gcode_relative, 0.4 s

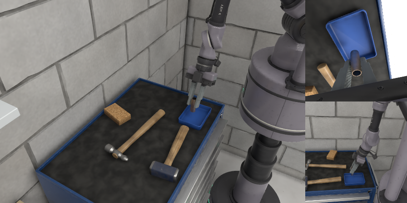R 317 249 1050, 4 35 -94, -99 12 0, 22. Camera 45 1058 1718, 39 -68 -62, -87 -50 0

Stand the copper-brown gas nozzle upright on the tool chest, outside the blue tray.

G91 G1 X7.7 Y17.1 Z0.2 A0.0 B0.0 C0.7 S0.5
